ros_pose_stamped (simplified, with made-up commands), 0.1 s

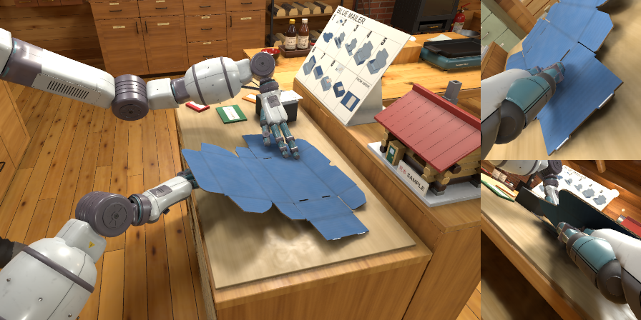R 582 -116 787, 40 21 -89, 79 41 45, 33, tips 72 128 92, 37 177 119, 6 186 131. L 903 156 775, 11 -3 -99, -5 100 -3, 36, tips 72 -128 91, 37 -179 118, 6 -189 126. Base. Camera 538 -760 1388, 21 79 -57, 96 -26 -1
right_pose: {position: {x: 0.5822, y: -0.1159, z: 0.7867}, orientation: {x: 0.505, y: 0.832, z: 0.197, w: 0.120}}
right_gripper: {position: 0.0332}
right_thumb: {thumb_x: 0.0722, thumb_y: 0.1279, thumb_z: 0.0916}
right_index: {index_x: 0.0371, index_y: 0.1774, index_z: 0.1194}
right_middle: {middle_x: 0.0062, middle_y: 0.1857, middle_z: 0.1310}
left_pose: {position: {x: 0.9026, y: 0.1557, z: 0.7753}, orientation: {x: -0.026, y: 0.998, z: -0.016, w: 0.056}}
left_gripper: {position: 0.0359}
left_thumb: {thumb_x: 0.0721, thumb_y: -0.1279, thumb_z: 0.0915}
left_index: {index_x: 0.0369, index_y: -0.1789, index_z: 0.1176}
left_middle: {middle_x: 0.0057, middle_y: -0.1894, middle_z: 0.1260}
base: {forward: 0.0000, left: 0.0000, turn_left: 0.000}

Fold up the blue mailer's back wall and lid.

right_pose: {position: {x: 0.5992, y: -0.1165, z: 0.7957}, orientation: {x: 0.503, y: 0.837, z: 0.184, w: 0.110}}
right_gripper: {position: 0.0347}
right_thumb: {thumb_x: 0.0723, thumb_y: 0.1278, thumb_z: 0.0917}
right_index: {index_x: 0.0378, index_y: 0.1769, index_z: 0.1196}
right_middle: {middle_x: 0.0056, middle_y: 0.1912, middle_z: 0.1229}
left_pose: {position: {x: 0.9022, y: 0.1572, z: 0.7686}, orientation: {x: -0.024, y: 0.998, z: 0.003, w: 0.055}}
left_gripper: {position: 0.0205}
left_thumb: {thumb_x: 0.0719, thumb_y: -0.1280, thumb_z: 0.0916}
left_index: {index_x: 0.0376, index_y: -0.1740, index_z: 0.1233}
left_middle: {middle_x: 0.0077, middle_y: -0.1865, middle_z: 0.1280}
base: {forward: 0.0000, left: -0.0001, turn_left: 0.000}
